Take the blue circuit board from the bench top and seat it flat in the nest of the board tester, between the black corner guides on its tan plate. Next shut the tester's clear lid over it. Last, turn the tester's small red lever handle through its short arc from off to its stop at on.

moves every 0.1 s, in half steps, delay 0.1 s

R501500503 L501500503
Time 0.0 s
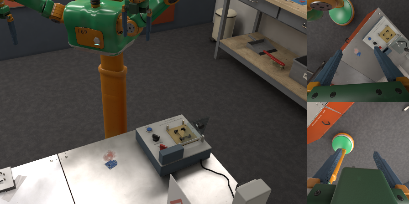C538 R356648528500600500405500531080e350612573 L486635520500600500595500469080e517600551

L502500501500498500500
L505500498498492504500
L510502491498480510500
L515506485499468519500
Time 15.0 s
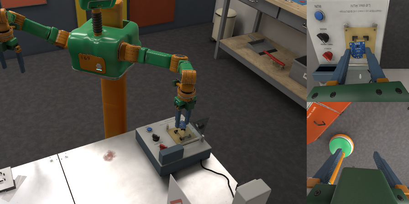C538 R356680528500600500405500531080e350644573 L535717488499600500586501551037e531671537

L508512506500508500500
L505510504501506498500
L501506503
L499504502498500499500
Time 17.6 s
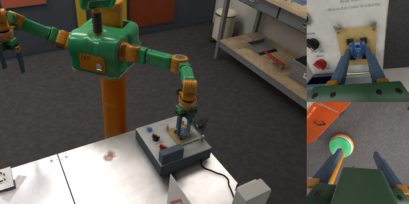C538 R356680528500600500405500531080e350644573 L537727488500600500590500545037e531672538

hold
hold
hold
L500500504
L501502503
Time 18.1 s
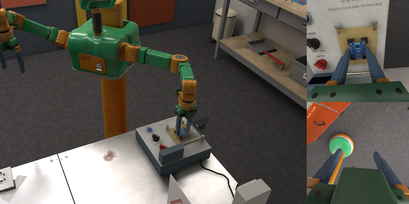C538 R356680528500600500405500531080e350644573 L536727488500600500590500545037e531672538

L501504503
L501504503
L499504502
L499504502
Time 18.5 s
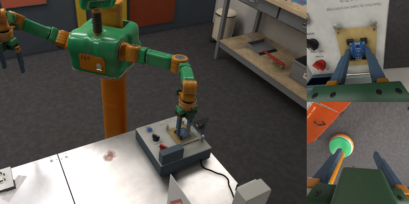C538 R356680528500600500405500531080e350644573 L537728488500600500590500545037e531673538

L499504502
L499504502
hold
L499502502
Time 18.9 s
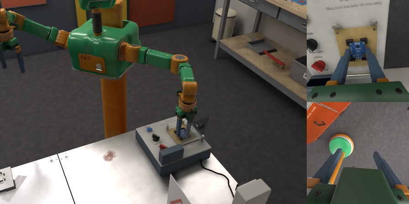C538 R356680528500600500405500531080e350644573 L537729488500600500590500545037e531673538

hold
hold
L499504502500500500509
hold
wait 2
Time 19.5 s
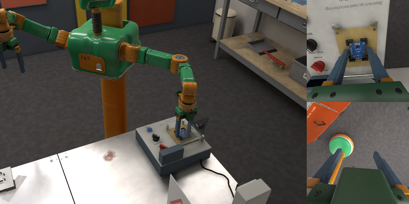C538 R356680528500600500405500531080e350644573 L537729488500600500590500545046e531673538

L499496502
L497492503
L497488503
L499482502
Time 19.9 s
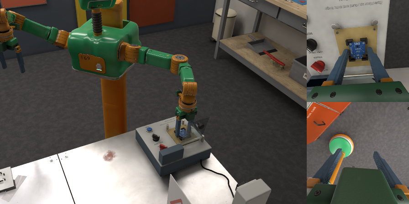C538 R356680528500600500405500531080e350644573 L537729488500600500590500545046e531673538

L499480502
L497480501
L497478501
L497478501
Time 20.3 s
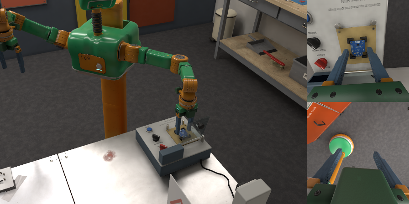C538 R356680528500600500405500531080e350644573 L537725488500600500590500545046e531672538

L499482502
L498488504
L498494504
hold
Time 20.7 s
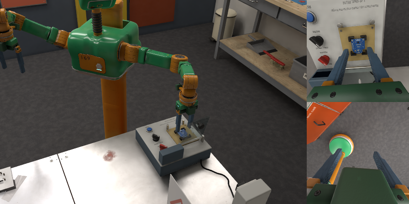C538 R356680528500600500405500531080e350644573 L537721488499600500590501545046e531671537

hold
L499498502
L499494502
L499492502500496500500
L498488504498494499500
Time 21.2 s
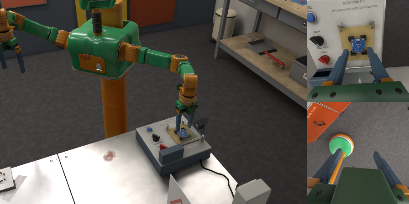C538 R356680528500600500405500531080e350644573 L537721488500600500590500545046e531671537

L498484504499488497500
L499480502499482497500
L497480501496476498500
L497480503496472498500
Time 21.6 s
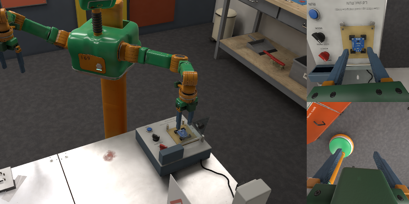C538 R356680528500600500405500531080e350644573 L537717488501600499585500552046e531671537

L498478504496468498500
L498476504494464500500
L499478502494462500500
L500478500494462500500
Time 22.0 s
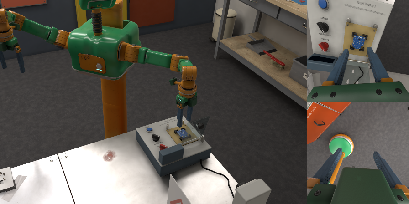C538 R356680528500600500405500531080e350644573 L536713488502600496570502571046e531671538

L501478498494462500500
L500478500494464500500
L500478500494464500500
L500478500493464501500
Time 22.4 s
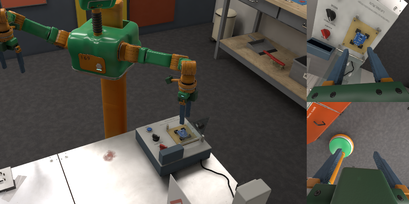C538 R356680528500600500405500531080e350644573 L537708487504600492547505588046e531670538

L499484502494474500500
L499490502496484500500
L499492502497488501500
L497492501497488501500
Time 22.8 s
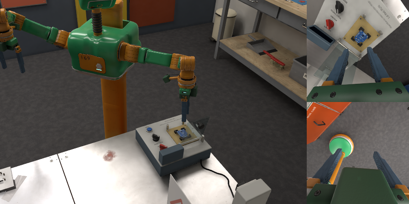C538 R356680528500600500405500531080e350644573 L537704487506599489528509596046e531670538

L497492501498490499500
L499492502498490499500
L500492500497488501500
L500492500497486501500
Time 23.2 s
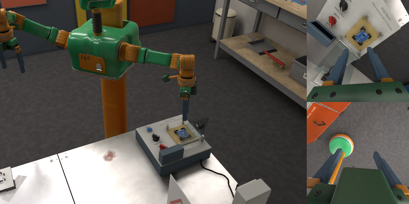C538 R356680528500600500405500531080e350644573 L537703487507599488520511597046e531670538

L500490500496484500500
L500490500496484500500
L502490501497486501500e498498499
L501488498496480500500e499496497
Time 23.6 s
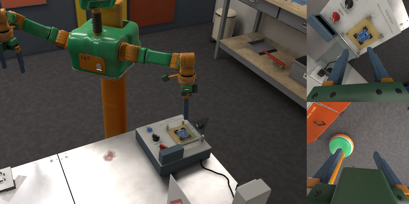C538 R356680528500600500405500531080e350644573 L537701486507599486508514599046e531669538

L501482498493470501500
L502478496490464503500
L502478496490464504500
Re505506498 L502478496491464505500e496486500
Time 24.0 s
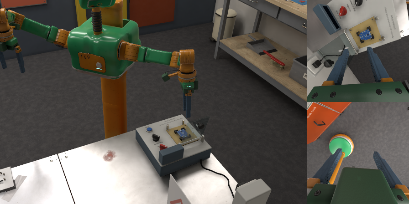C538 R356680528500600500405500531080e349643573 L538698485509598483488518598046e531668538

L502478496492464503500e496484500
L506466496488456504500e497476503
L510462497485450505500e500476506
L510470497486452507500e498484504
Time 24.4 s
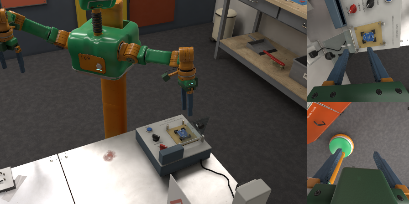C538 R356680528500600500405500531080e350644573 L537694483511597480466523591046e530666537

L506478492489460506500e495490496
L506482490490464504500e495492491
L508484490489466506500e497494492
L506484490489466506500e496496494
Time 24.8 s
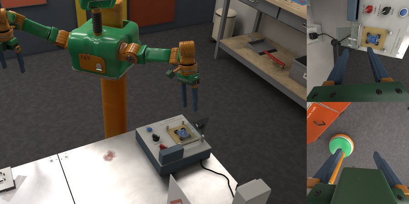C538 R356680528500600500405500531080e350644573 L540689482514596475437528573046e530663537

L506484490489464506500e495496491
L506486490488464508500e496494494
L505488487488464508500
L506488485488466508500
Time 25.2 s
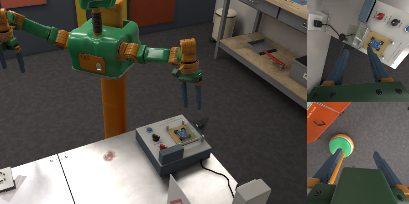C538 R356680528500600500405500531080e350644573 L541686479515595471419528551046e529662535

L508490486488466508500
L508492486490466509500
L507492483492466510500
L507494483492466510500
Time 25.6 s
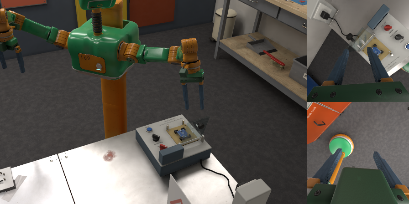C538 R356680528500600500405500531080e350644573 L543684475517593468407525525046e527659534

L509496484491464511500
L509498484491464511500
L509502484492466510500
L509504484492466510500
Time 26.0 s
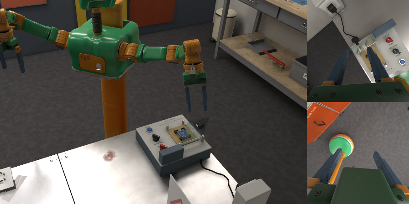C538 R356680528500600500405500531080e350644573 L545683471517593467402517498046e525657531

L509504484491466511500
L510506487493468512500
L508508490494470510500
L506510492494474508500
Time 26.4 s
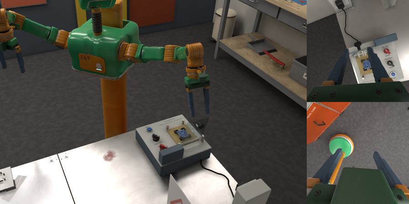C538 R356680528500600500405500531080e350644573 L547685467517593467404508472046e522655528

L502508494495478507500
L502506496497484503500
L500504500497490501500
L499502502497496501500
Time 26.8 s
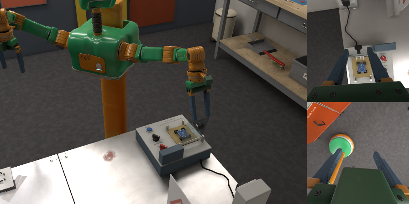C538 R356680528500600500405500531080e350644573 L548687465517593467410502457046e521655527

hold
L499498502
L499498502500500500500
hold
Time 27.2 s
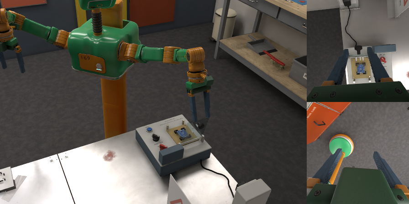C538 R356680528500600500405500531080e350644573 L548687465517593467411501455046e522656527

hold
L498500504
L499504502500500500497
L500508500
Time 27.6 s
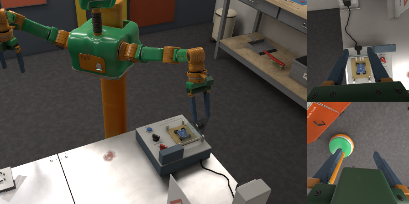C538 R356680528500600500405500531080e350644573 L549688465517593467411501455045e522656527

L501512498500500500497
L501516498
L502518496500500500497
L502522494
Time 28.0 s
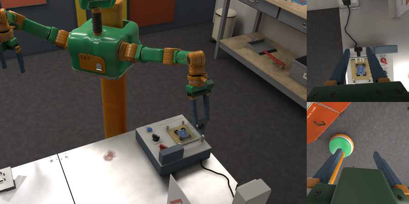C538 R356680528500600500405500531080e350644573 L549691464518593467411501455037e522657527

L502522496
L502520496
L502518496498500499497
L501514498498500499496
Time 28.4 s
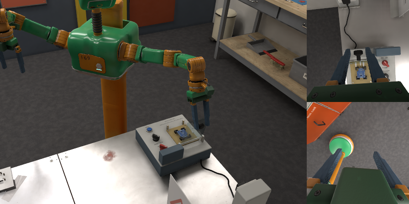C538 R356680528500600500405500531080e350644573 L550696462518593467411501455034e522659526

L499508502
L499504502
hold
hold
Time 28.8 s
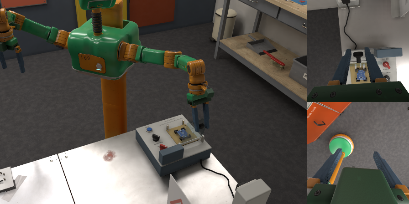C538 R356680528500600500405500531080e350644573 L550698462518593467411501455033e523660527

L498498504500500500497
L498498504500500500496
L497498503500500500497
hold
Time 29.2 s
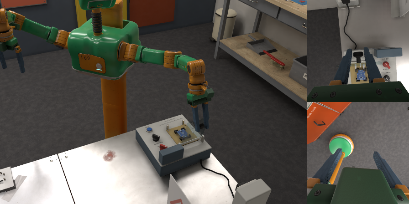C538 R356680528500600500405500531080e350644573 L550698462518593467411501455027e523660527

L498500504500500500497
hold
L498498504500500500497
hold
hold
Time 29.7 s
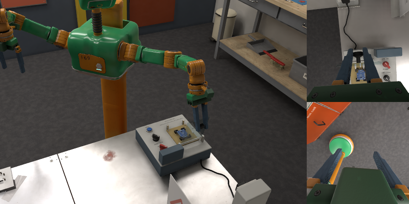C538 R356680528500600500405500531080e350644573 L550698462517593467411501455024e523660527

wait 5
L498496506
L496496509
L495494513
L492494518
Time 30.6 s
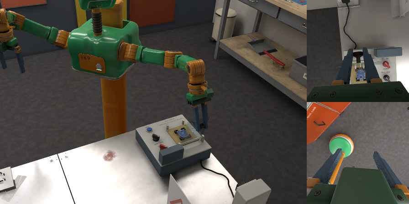C538 R356680528500600500405500531080e350644573 L550698462518593467411501455024e523660527

L488492523
L484492528
L483492532
L484494534
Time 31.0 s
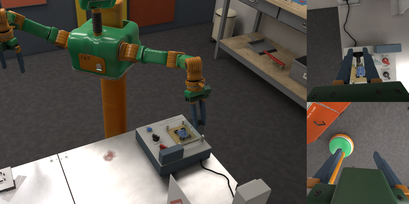C538 R356680528500600500405500531080e350644573 L548697466518593467411501454024e527663531

L484494534
L483496536
L481498535
L479498535
